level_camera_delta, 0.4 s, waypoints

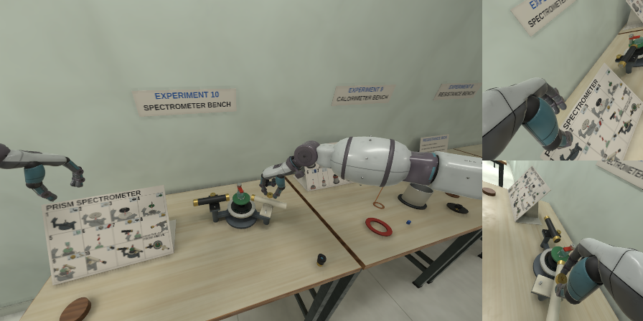R 135 480 564, 1 100 0, -86 1 51, 9, tips 22 40 153, 23 83 155, 9 56 79. L -602 347 433, 0 100 0, -19 0 -98, 52, tips 21 -22 153, 33 -94 154, 9 -95 154. Base. Head -9 29. Camera 1555, 0 48 88, 100 0 0

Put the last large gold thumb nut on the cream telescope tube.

R484545479498480501491t501509498i501491498m500499501 L500501501500500500501t500501500m500499500 B500500500 E500500
